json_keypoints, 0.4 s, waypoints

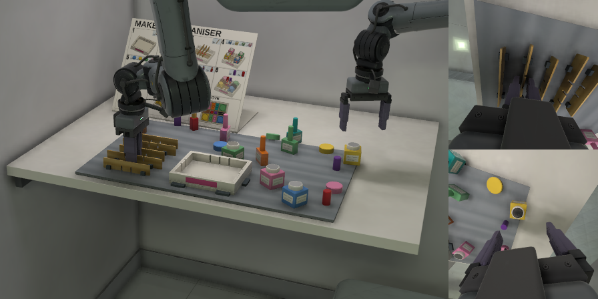R 258 -296 126, 0 0 -100, 0 -100 0, 94. L 314 290 33, 0 0 -100, 89 -46 1, 18. Base. Camera -1319 312 767, 90 -14 -40, -14 -99 3
{"right": {"points": [257.5, -295.7, 245.5, 257.6, -238.9, 125.4, 257.6, -352.9, 125.6]}, "left": {"points": [313.4, 290.3, 153.1, 330.6, 281.2, 33.2, 297.1, 298.3, 33.0]}, "base": [0.0, 0.0, 0.000]}

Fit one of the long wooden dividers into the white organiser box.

{"right": {"points": [257.8, -296.0, 245.5, 257.8, -239.1, 125.5, 257.9, -353.1, 125.6]}, "left": {"points": [313.2, 289.9, 151.6, 322.8, 285.1, 31.7, 305.0, 294.2, 31.5]}, "base": [0.1, 0.1, 0.000]}
